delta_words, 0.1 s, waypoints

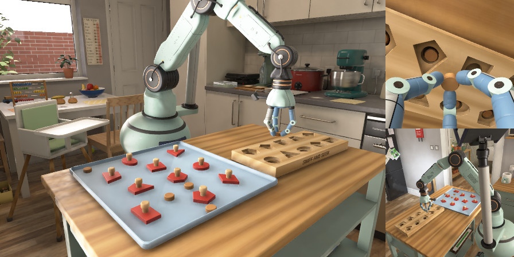R 296 260 914, -1 100 0, 89 1 46, 20, tips 0 -18 146, 17 9 146, -15 9 146. Base. Camera 1224, 0 26 97, 100 0 0

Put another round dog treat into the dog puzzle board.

R right 27 down 9 away 31 tipaway 0 close 15t500507497i491494496m510494495 B500500500
